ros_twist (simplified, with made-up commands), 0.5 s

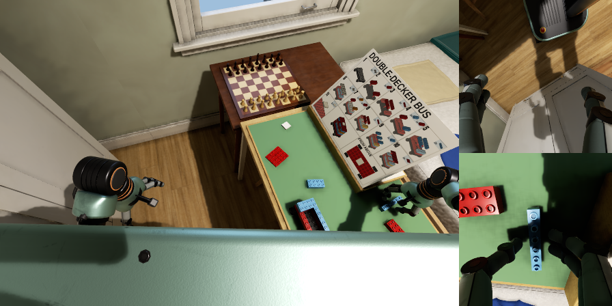R 322 -610 36, 0 0 -100, 87 49 0, 36, tips 0 -27 146, 12 26 147, -12 26 147. L 258 256 197, 0 0 -100, -93 36 0, 126, tips 0 75 145, 12 -74 147, -12 -74 147. Base. Camera 115 0 817, 46 1 -89, 2 -100 0

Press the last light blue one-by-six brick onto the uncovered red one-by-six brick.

right_twist: {linear: {x: 0.000, y: 0.001, z: -0.001}, angular: {x: 0.00, y: 0.00, z: 0.00}}
right_gripper: {position: 0.025}
right_thumb: {thumb_x: 0.000, thumb_y: 0.012, thumb_z: 0.000}
right_index: {index_x: 0.000, index_y: -0.010, index_z: -0.001}
right_middle: {middle_x: 0.000, middle_y: -0.010, middle_z: -0.001}
left_twist: {linear: {x: 0.000, y: 0.000, z: 0.000}, angular: {x: 0.00, y: 0.00, z: 0.00}}
left_gripper: {position: 0.126}
left_thumb: {thumb_x: 0.000, thumb_y: 0.000, thumb_z: 0.000}
left_index: {index_x: 0.000, index_y: 0.000, index_z: 0.000}
left_middle: {middle_x: 0.000, middle_y: 0.000, middle_z: 0.000}
cmd_vel: {linear: {x: 0.000, y: 0.000}, angular: {z: 0.000}}
